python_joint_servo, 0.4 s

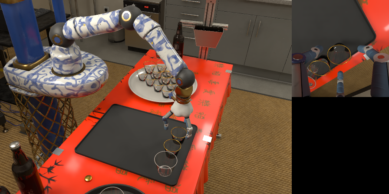R joints -11 66 -30 69 34 54 -43, 643 -48 86, 1 0 -100, 95 32 1, 99, tips 0 -58 146, 50 29 146, -50 29 147. Torso joints 576. Base. Camera 822 -900 865, -30 75 -58, 93 38 1
arm.servo_j([-0.198, 1.153, -0.521, 1.197, 0.600, 0.934, -0.742])
arm.gripper.move(0.099)
arm.move_thumb(0.000, -0.058, 0.146)
arm.move_index(0.050, 0.029, 0.146)
arm.move_middle(-0.050, 0.029, 0.147)
torso.move(0.576)
base.move(0.000, 0.000, 0.000)

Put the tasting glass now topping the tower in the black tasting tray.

arm.servo_j([-0.358, 1.010, -0.527, 1.393, 0.578, 0.891, -0.657])
arm.gripper.move(0.100)
